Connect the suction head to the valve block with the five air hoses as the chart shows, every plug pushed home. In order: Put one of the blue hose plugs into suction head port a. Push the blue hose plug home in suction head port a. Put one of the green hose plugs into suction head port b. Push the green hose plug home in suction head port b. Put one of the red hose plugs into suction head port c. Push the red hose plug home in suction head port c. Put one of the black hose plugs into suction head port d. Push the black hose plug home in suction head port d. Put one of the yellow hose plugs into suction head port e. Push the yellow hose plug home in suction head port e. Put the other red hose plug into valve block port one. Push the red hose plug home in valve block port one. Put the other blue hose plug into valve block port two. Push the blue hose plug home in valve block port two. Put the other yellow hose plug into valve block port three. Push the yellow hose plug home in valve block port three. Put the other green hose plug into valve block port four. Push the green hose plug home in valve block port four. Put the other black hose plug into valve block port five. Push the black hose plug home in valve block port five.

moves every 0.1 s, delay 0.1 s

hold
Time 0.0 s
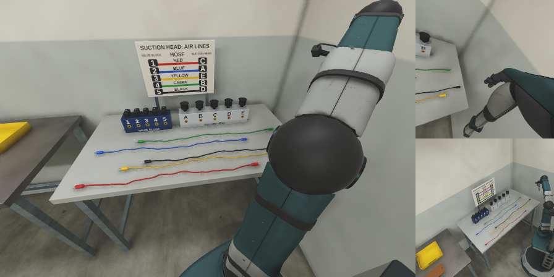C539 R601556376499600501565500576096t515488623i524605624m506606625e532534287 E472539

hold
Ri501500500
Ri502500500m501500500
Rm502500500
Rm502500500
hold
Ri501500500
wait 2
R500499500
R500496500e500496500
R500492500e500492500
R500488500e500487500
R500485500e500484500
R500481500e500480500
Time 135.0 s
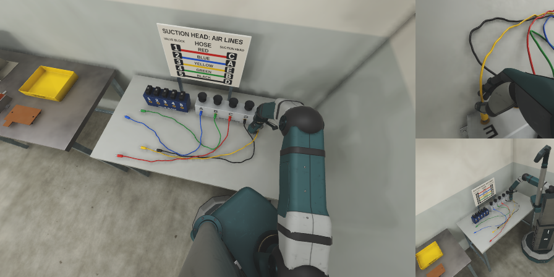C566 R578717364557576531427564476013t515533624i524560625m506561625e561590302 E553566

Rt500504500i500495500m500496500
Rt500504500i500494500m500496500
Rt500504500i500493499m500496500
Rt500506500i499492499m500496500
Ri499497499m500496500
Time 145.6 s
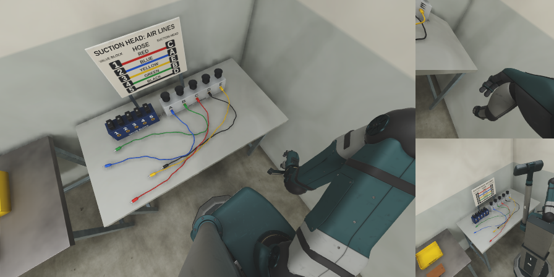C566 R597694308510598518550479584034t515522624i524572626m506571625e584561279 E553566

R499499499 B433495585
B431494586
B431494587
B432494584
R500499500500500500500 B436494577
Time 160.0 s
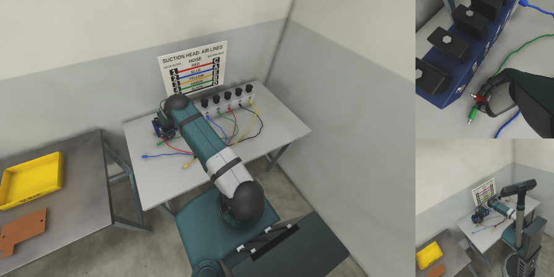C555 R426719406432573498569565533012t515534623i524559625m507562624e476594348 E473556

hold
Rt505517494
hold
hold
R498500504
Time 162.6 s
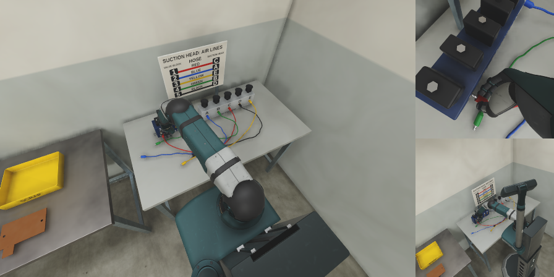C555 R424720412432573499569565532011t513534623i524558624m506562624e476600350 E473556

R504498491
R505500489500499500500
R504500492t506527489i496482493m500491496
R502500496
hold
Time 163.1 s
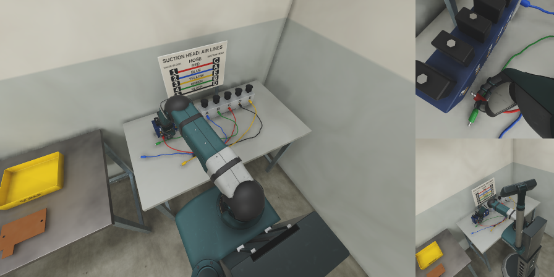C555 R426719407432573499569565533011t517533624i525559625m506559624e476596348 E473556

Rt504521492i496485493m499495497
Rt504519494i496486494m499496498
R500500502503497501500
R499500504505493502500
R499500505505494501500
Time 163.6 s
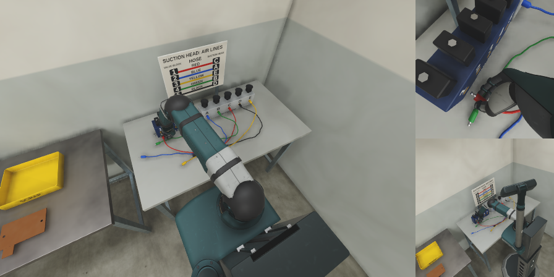C555 R426719408431572499567565537012t517533624i524559625m506560624e476595348 E473556

R498499506503496501500
R497500507
R497500507
R498500504
hold
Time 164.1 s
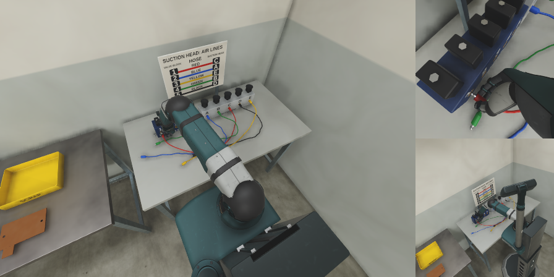C555 R424719411431572498565564542012t516533624i524559625m506560624e476597349 E473556

Rt505522492i497485494m500494498
Rt505525490i497483493m500493497
Rt506528488i497482492m500491496
R499500503
R498500505
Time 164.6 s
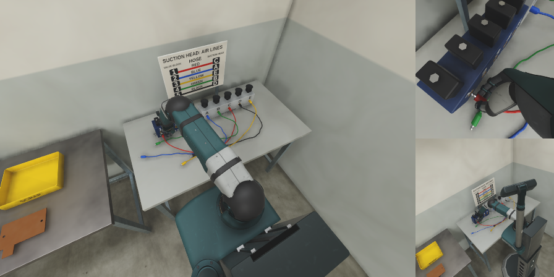C555 R424719411431572498565564542011t516534624i524559625m507560624e476597349 E473556

R497499506501501501500
R496498506
R496498506
hold
hold
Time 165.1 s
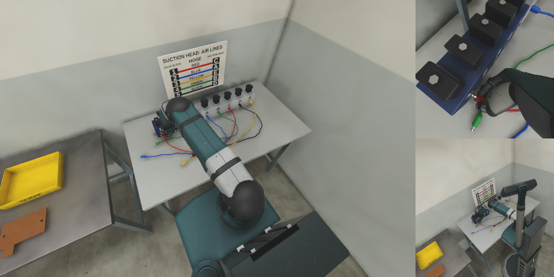C555 R424720412431572498565564542011t513534624i524558625m507561624e476598349 E473556

hold
R499497500
R502497495t510527488
R504498491500500500500
R505500489t508524490i497484493m499491497
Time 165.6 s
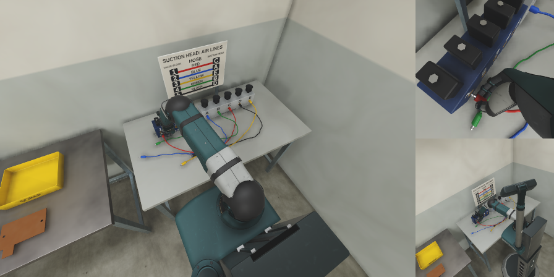C555 R425719410430571499564564542011t515534624i524559625m507561624e476597349 E473556

Rt507519493i497486494m499495498
R501499497500499500500t506519493
Rt505519493
hold
hold
hold
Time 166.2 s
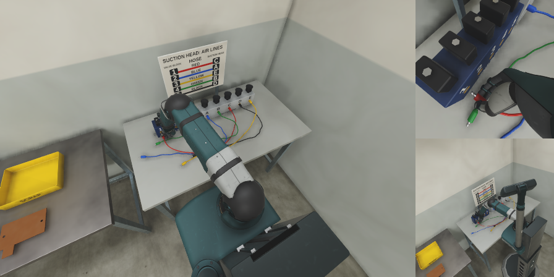C555 R426719408430572498564564543012t517533624i524559625m506560624e476594348 E473556

R499500502496499497500
R498500503492498493500
R498499504490497492500
R498499504491497493500
R498499505494498495500t503519493
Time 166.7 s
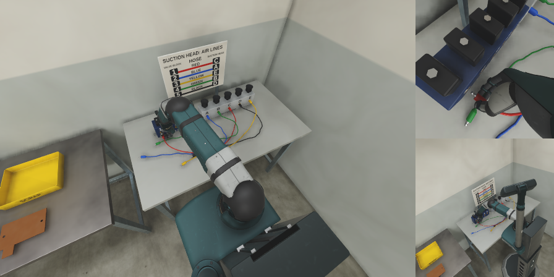C555 R425719408437577488568562538012t517533624i524559625m506560624e476598349 E473556

R498500505496499497500
R497500506
R497500506
hold
R499499502
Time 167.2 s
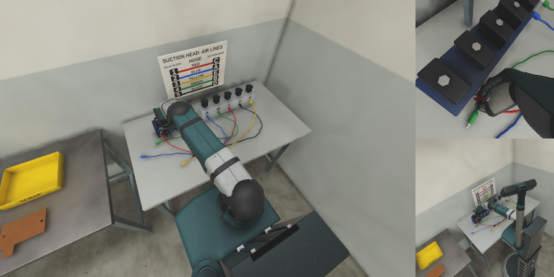C555 R424719411440578483570562536012t516533624i524559625m506560624e476604350 E473556

hold
hold
R499500502
R498500504t504521492i497484494m499494498
R497500505t504520493i497485494
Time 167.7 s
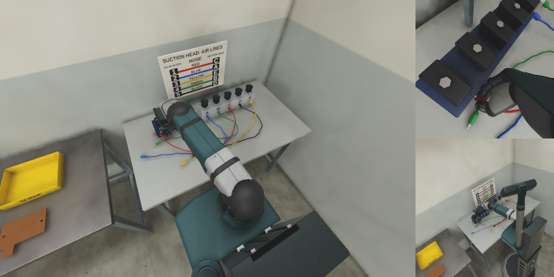C555 R424719411440578483570562536012t516534624i523559625m506561624e476605350 E473556

R497500505t505523491i497483493m500493497
Rt506525490i498482493m500491496
Rt507527489i498481492m500490495
hold
hold
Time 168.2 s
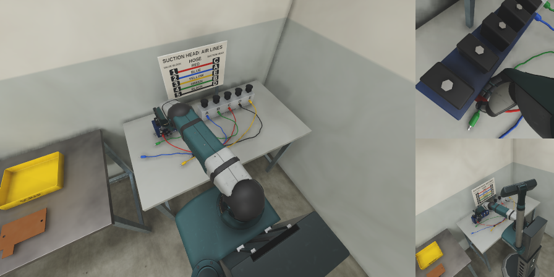C555 R424719412440578483570562536011t514534624i524559625m507561624e476606350 E473556

R497499503
R497499504
hold
R496498505
hold
Rt509527489
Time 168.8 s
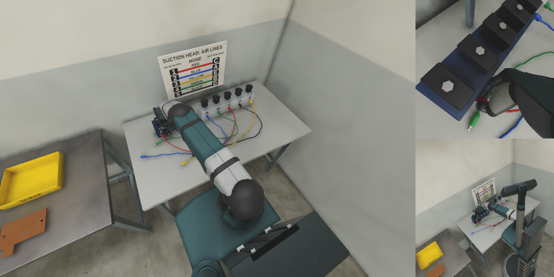C555 R423719413440578483570561536011t514534624i523559625m507561624e476607350 E473556

hold
hold
R498499502t504514495i498491496m500495498
Rt499500500i500499500m500499500
R498500501t500498500i500502500m500502500
R499500500t500496500i500504500m500504500
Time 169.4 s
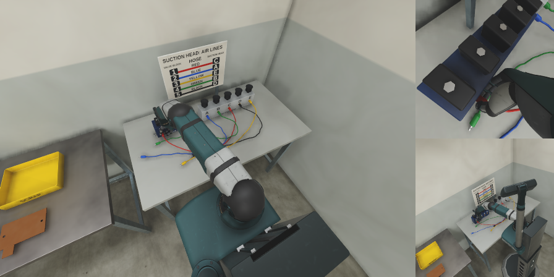C555 R423719413440578483570562536012t514533624i523560625m507561624e476607350 E473556

Rt501496500i500504500m500504500
R501500498500501500500
R503500494500508501500i500502500m500500501
R504500490499515501500t501499500i500502500m500500501
R505501487499519502500t501499500
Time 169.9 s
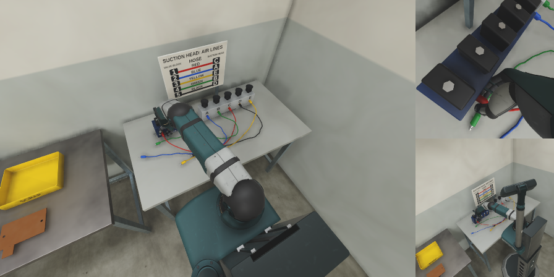C555 R424719412439578486571562533022t514529624i523564625m507565624e476605350 E473556

R505501488499520502500i501501500m500501500
R504501489498520501500
R503501490498519501500
R503501491498519501500
R502501493499518501500
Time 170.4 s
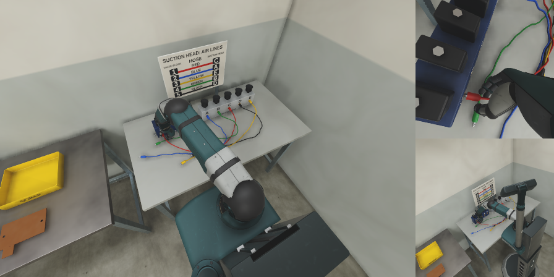C555 R426720407435576506576565506023t515528624i524566625m507566625e475599348 E473556

R501500496499512501500
hold
hold
hold
R502500501t500503500i500497500m500497500
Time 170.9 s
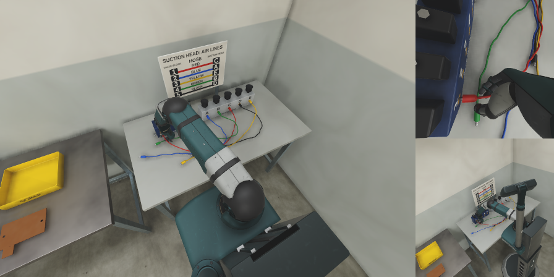C555 R426720405436575516575566492023t515528624i524566625m507566625e474597347 E473556

R502500502t500504500i500496500m500495500
Ri500496500
Rt500503500i500495500m500495500
Rt500503500i500496500m500495500
Rt500503500i500495500m500495500
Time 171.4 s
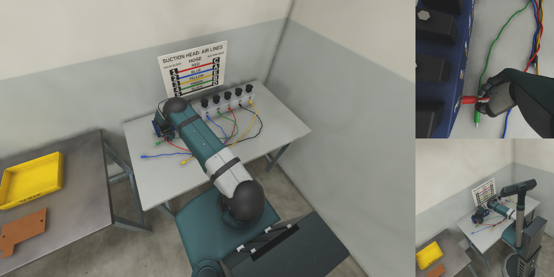C555 R427720406436575516575566492014t515532624i524560625m507561625e474597347 E473556

Rt500498500i500495500m500494500
Ri500495500m500494499
Ri500495500m499494499
Ri500495500m499494499
Ri500495500m500495500
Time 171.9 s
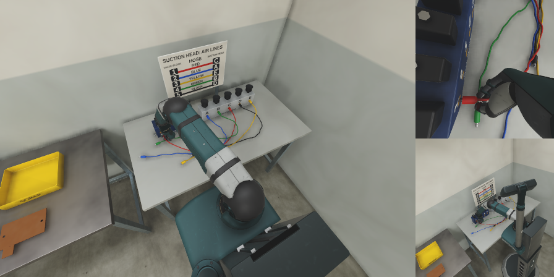C555 R427720406436575516575566492008t515531624i524553626m506554625e474597347 E473556

Ri499494499m500495500
R500499501m500495500
R499499502t502518495i497491496m499492495
R497499505t504532487i495485493m498486491
R495499507500501500500t504530488
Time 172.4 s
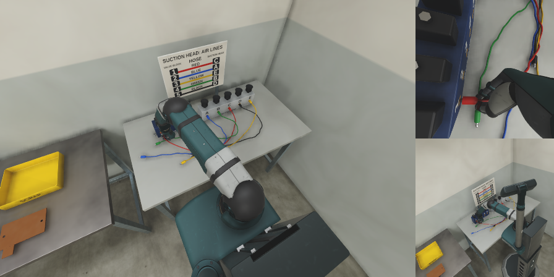C555 R427720406436575516575566492000t514534623i524548625m506547624e474597348 E473556

R494498509t505529487i495484493m498489493
R493498511t506531484i495481490m498487492
R492498512t507534481i493478488m498484490
R491497513t508538477i492476486m497482488
R490496513
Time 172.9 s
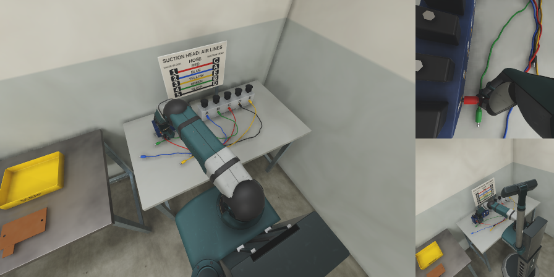C555 R425720408437576516576565490000t514541622i524549625m506546623e473600349 E473556

R490496512i490475486
R491495511m497480487
R491494512
R493496513
R495498513t508535478m497480486
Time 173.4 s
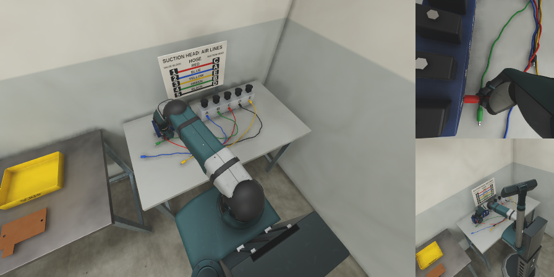C555 R424719409437576516576565490000t514543621i526551626m506546624e473600348 E473556

R498498507
R499497503m497480486
R499497502
hold
Rt507536477
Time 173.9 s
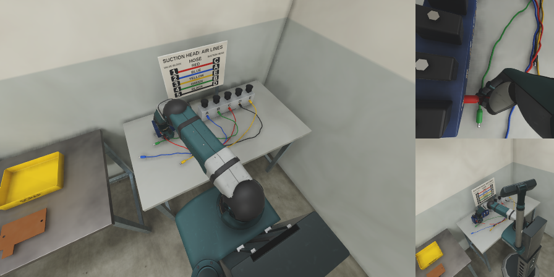C555 R425720408437576516575565491000t514543621i526551626m506545624e474600348 E473556

hold
Rt507535479i490476488
Rt505524487i494486493m499491492
R500497502t502500499i498503498m500510499
R500497501t501481503i499517500m501527503
Rt501476503i499519499m501523501
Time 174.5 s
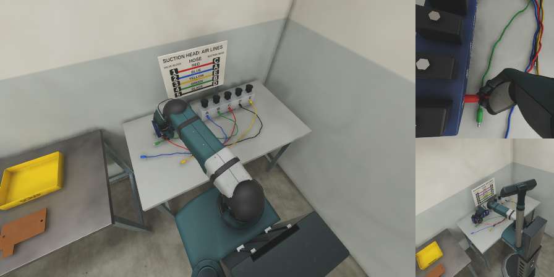C555 R425720408436575516575565491000t514543621i525554626m506551623e474599348 E473556

R502498500t502476503i499518500m501517501
R503499497500499500500t501490501i499508500m500505500
R508494492501496500500t500499500i500501500
R515488487502493501500
R520484484504489501500
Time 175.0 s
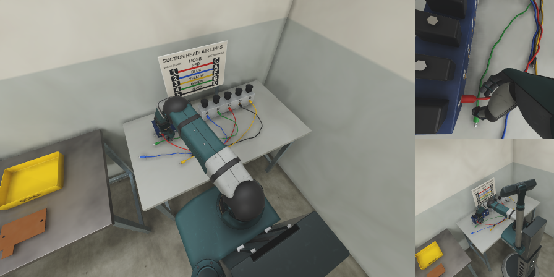C555 R427717406435575515575566494037t515520624i524572625m506572626e475596347 E473556

R520483485504485500500t500501500
R515485486505482500500
R509488487505481500500
R507490487505482500500
R507491488505482499500
